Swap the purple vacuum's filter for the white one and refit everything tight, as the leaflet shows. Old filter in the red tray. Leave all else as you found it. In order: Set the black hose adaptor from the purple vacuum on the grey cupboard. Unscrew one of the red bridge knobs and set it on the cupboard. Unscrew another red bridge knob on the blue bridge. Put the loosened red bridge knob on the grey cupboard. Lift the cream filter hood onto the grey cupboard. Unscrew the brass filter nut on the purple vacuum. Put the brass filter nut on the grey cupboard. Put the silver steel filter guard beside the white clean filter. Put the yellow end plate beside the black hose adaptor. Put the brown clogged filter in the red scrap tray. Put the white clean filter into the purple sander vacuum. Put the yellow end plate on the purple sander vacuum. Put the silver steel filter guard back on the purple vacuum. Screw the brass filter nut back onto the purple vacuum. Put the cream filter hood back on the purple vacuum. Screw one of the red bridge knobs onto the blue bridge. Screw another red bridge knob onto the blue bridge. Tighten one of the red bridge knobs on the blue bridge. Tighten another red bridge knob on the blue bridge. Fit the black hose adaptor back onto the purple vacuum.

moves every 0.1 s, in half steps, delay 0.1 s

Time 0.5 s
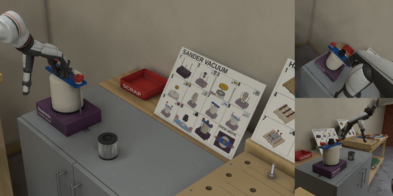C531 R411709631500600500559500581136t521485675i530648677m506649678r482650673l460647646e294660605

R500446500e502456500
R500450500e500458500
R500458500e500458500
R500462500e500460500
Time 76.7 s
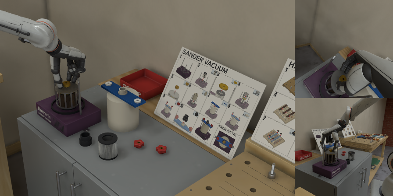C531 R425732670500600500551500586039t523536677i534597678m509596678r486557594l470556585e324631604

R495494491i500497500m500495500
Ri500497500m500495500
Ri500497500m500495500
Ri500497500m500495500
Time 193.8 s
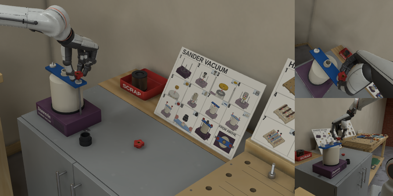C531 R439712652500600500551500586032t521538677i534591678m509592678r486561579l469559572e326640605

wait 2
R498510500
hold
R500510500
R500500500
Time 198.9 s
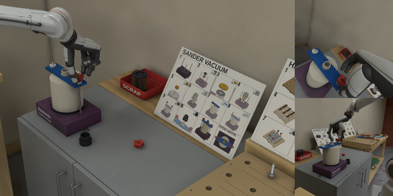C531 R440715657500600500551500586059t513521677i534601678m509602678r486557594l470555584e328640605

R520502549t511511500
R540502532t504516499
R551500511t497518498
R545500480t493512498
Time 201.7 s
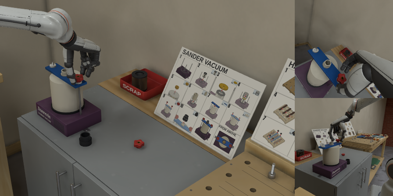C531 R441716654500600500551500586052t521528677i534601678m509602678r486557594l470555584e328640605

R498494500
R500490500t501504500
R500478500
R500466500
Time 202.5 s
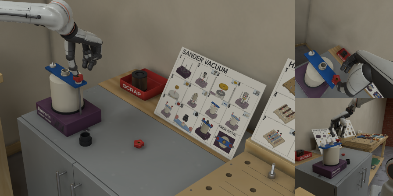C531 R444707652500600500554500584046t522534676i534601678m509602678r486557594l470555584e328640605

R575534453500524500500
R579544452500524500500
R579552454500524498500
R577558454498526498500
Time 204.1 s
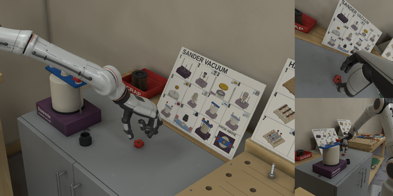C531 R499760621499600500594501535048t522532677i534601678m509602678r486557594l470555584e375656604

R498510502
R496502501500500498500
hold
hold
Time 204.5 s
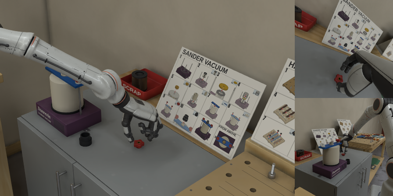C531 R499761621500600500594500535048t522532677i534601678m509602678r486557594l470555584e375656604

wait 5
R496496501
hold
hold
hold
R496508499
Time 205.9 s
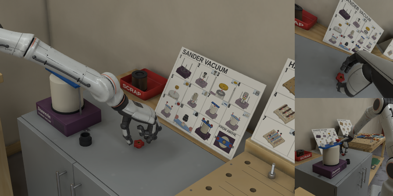C531 R498765621500600500594500535048t522532677i534601678m509602678r486557594l470555584e375656604

R498512502t500505500i500495500m500494500
R498504500t500504500i500495500m500494500
Rt500504500i500495500m500494500
Rt499500500i500495500m500498499
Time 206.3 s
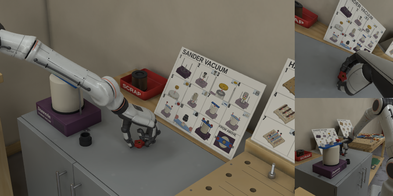C531 R498768621500600500594500535036t522537677i534595678m509595679r486557594l470555584e377657604

Ri500495500
Rt500504499i500499500m500497499
Rt501509498i500498499m500495499r500500498l500501498
R498496500i500499499r500500496l501501496
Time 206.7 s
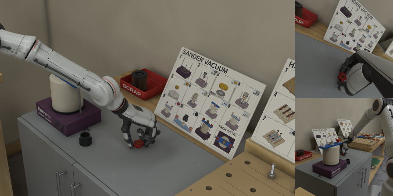C531 R498768621500600500594500535034t521536677i534591679m509593678r486557594l470555584e377657604

R498480500i499497499r500500496
R498458502t501509498m500495498r500500496l501501496
R493428505500496500500t501510498i499496499m500494498r500500496l501501497
R487410510500492500500r500500496l501501497
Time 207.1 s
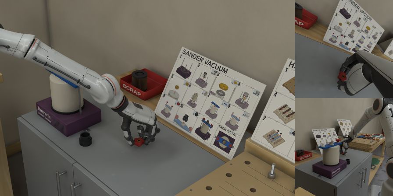C531 R497762621500600500594500535032t522538676i534592678m509592678r486557588l470557579e373655604

R478396515500490500500t501511498i499495499r500501496l500501497
R467394524500488500500t501512498m500493498r499501496l500501497
R455398532500488502500t501513497i499494498r499501496l500501497
R448404540500486502500r499501496l500501497
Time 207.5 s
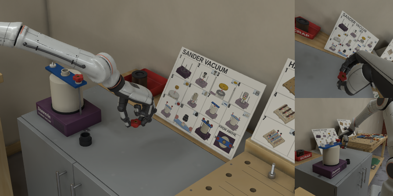C531 R492741625501600500591499542032t522539677i533592678m509592678r486558583l470558575e363649605

R440408544500486502500
R433418548502484502500r500502498l500501498
R428426553502484502500
R424434557500484502500
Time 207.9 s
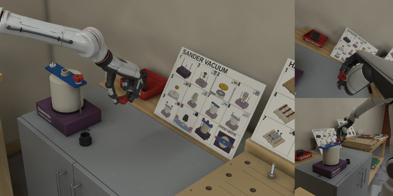C531 R481724633501600500586499551032t522539677i533591678m509592678r486559580l469559573e353645606

R419440560500482502500
R417446560502482502500
R417452562501482504500
R415456565501482504500
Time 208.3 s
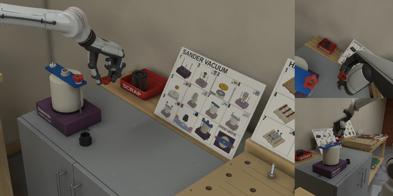C531 R464711645502600500579499561032t522539677i533591678m509592678r486560580l469560572e338641606

R410464567502482502500
R410468567500482502500
R408474569500482502500
R408480569502482502500
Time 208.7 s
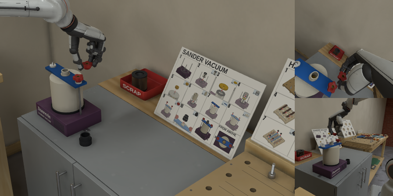C531 R443702661501600499570500572032t522539677i533591678m509592678r486560580l469560572e323640604

R408488567501482504500
R408494569501480504500
R408506569502480502500
R415520563502482502500
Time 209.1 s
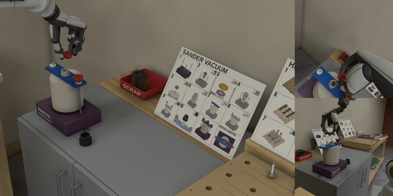C531 R425700673501600499561500579032t522539677i533591678m509592678r486560580l469560572e316641600

R431534551502486502500
R451542536502490502500
R475538519502494502500
R491526505
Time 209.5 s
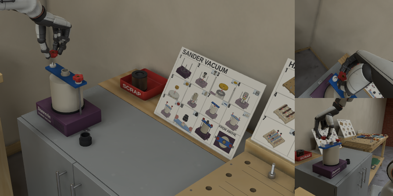C531 R411707684501600499552500585032t522539677i533591678m509592678r486560580l469560572e312642596

R498512500
hold
hold
hold
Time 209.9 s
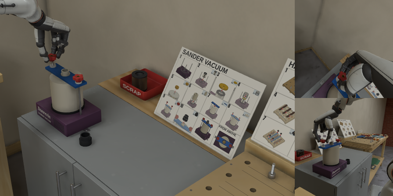C531 R409710685500600500551500586032t522539677i533591678m509592678r486560580l469560572e312642596

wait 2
R502500498
hold
R502500498
hold
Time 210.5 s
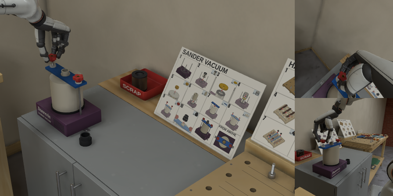C531 R410710685500600500551500586032t522539677i533591678m509592678r486560580l469560572e312642596

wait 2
R498502500
R498504500
R498508498
R500510498
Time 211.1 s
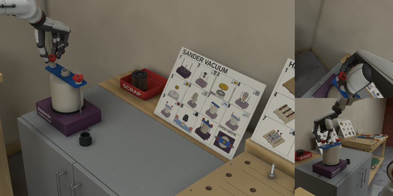C531 R410711685500600500551500586032t522539677i533591678m509592678r486560580l469560572e312642596

R500510498
R500512500
R500498500
hold
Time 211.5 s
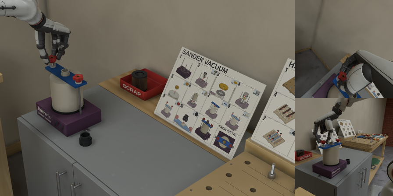C531 R410712685500600500551500586032t522539676i533591678m509592678r486560580l469560572e312642596

hold
hold
hold
R500500498
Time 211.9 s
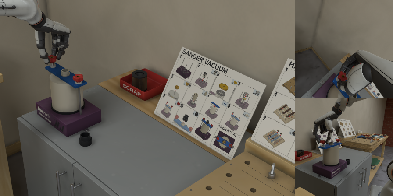C531 R410712685500600500551500586032t522539676i533591678m509592678r486560580l469560572e312642596

hold
R500500500
hold
R500502502
R498502500
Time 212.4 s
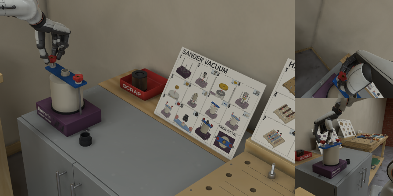C531 R410712685500600500551500586032t522539676i533591678m509592678r486560580l469560572e312642596

R496502497
hold
R499502496
R501502496
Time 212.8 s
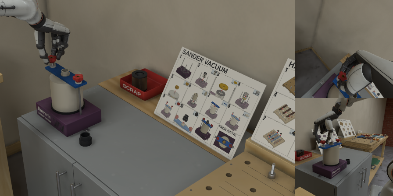C531 R409712685500600500551500586032t522539676i533591678m509592678r486560580l469560572e312642596

R503502496
R504504499
hold
R502504500
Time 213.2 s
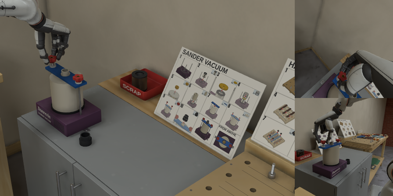C531 R410712685500600500551500586032t522539676i533591678m509592678r486560580l469560572e312642596

R502504502
hold
R500506500
R498504498
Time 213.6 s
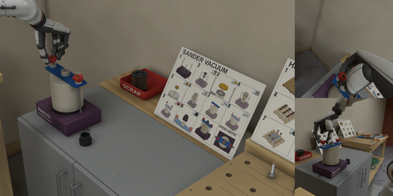C531 R410712685500600500551500586032t522539676i533591678m509592678r486560580l469560572e312642596

hold
hold
hold
R498502500
R498506500
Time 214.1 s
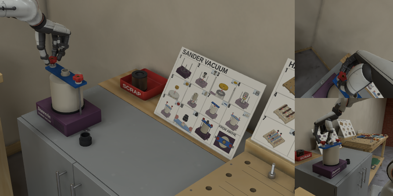C531 R410713685500600500551500586032t522539676i534591678m509592678r486560580l469560572e312642596

hold
hold
hold
R498502498t500508499i500497500m500496499
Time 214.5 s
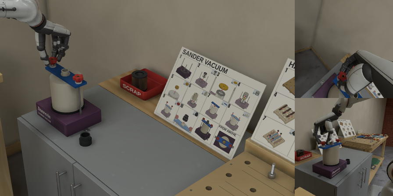C531 R410714685500600500551500586032t522539676i533591678m509592678r486560580l469560572e312642596

R498504500t500501500i500499500m500499500
R502506502t500499500i500501500m500501500
R503508504t500498500
R507508507t500498500i500502500m500502500
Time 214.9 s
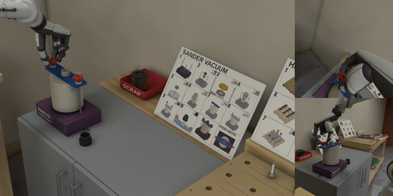C531 R410715685500600500551500586035t521537677i534592678m509593679r486560580l469560572e313642596

R508504515t501498500i500503500m500503500
R500502532500496500500t500496500i500507500m500508500r500499502l501498503
R492502547500492500500t500499499r500499505l500498505
R501502555502492500500i500505500r500499505l501497508
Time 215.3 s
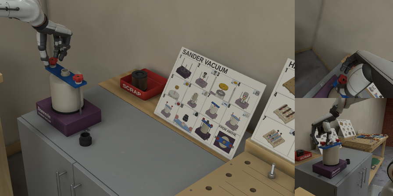C531 R410715690500600499549501587054t520524678i534598678m509599679r486559581l469558574e316641598

R519502551502492498500t501510498m500501499r500498509
R538502535502492498500t498515498l500500504
R549500513502490498500t493514498r500499507l500500502
R545500482502490498500t489510499r500500503l500500502
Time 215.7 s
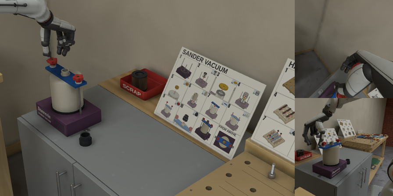C531 R413716699499600499545501589048t531532676i534601678m509601678r486557591l469557581e323640603

R534500460502488498500t487501500r500500502l501500502
R507502448502490498500t489493501l501500502
R482502449502490500500t494487502
R461502461500490500500t499485503l500499501
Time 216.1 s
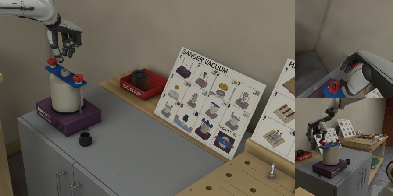C531 R418715692500600500539500592036t515544673i534601678m509602678r486557594l470556583e325640605

R450500481500492500500t505485503l500499501
R450500510500492500500t509489503
R463502533500492502500t512496502
R484502548500492502500t512504501
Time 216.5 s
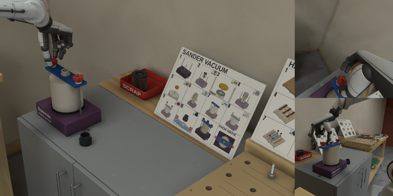C531 R410715690501600500532500595060t513519677i534601678m509602678r486557594l469555584e318641600

R507502551500492500500t510511500
R529500540500492500500t504516499
R544500522502492500500t497517498
R547500494502490498500t493513498
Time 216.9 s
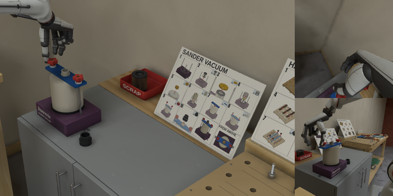C531 R412715700499600499527501596048t534532677i534601678m509602678r486557594l469555584e327640606

R539500467502490498500t490505499
R517502450502490498500t487496501
R497502445502490500500t488488502
R491504460500494500500t492479504
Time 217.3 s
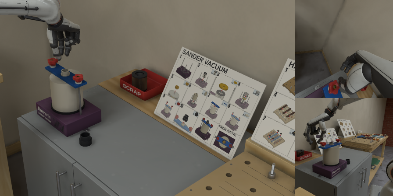C531 R417715694500600500521500598029t520551672i534601678m509602678r486557594l469555584e328640607

Rt499475505
Rt504481503
R496500497t507488502
R494498497t507494501
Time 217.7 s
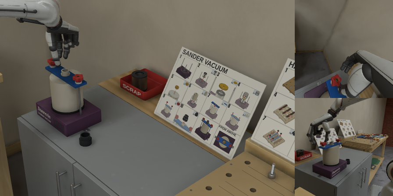C531 R416716691500600500519500598054t515526677i534601678m509602678r486557594l469555584e326640605

R479498491500496500500t507498500
R461498487500494500500t507501500
R454498500500492500500t507504500
R459498521500492500500t506507500
